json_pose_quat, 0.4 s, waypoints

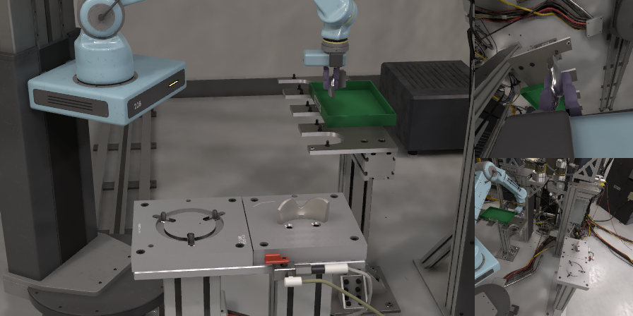R 603 222 849, 0 0 -100, -91 -42 0, 12. Base. Camera 1187 -1599 1508, -39 82 -42, 91 43 0
{"arm": {"position": [0.603, 0.222, 0.849], "rotation": [0.000, -0.843, 0.538, -0.001], "gripper": 0.012}, "base": [0.000, 0.000, 0.000]}

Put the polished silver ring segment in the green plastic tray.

{"arm": {"position": [0.603, 0.222, 0.850], "rotation": [0.001, -0.843, 0.538, 0.000], "gripper": 0.000}, "base": [0.000, 0.000, 0.184]}
